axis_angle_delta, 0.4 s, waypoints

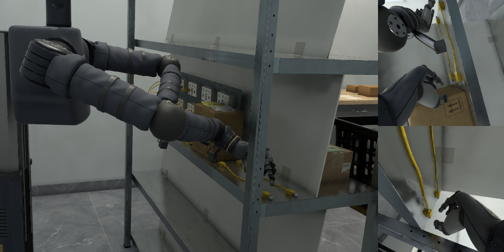R 660 -154 41, 24 -78 -58, 96 29 0, 12, tips 15 27 124, 15 66 126, 6 44 74, -10 40 66, -21 39 59. L 536 115 80, 43 70 -57, -86 52 0, 12, tips 15 -27 125, 15 -66 126, 7 -43 74, -10 -40 66, -22 -39 60. Base. Camera 337 -1298 453, 8 97 -21, 100 -7 5

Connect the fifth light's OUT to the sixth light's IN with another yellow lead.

right position: 0.2 -0.2 -3.0; rotation: -0.30 -0.29 0.91 1.0; gripper: 1.2; thumb: 0.0 0.0 0.0; index: 0.0 -0.1 0.0; middle: 0.0 0.0 0.0; ring: 0.0 0.0 0.0; little: 0.1 0.0 -0.1
left position: 0.0 0.0 0.0; gripper: 1.2; thumb: 0.0 0.0 0.0; index: 0.0 0.0 0.0; middle: 0.0 0.0 0.0; ring: 0.0 0.0 0.0; little: 0.0 0.0 0.0
base: 0.0 0.0 0.0
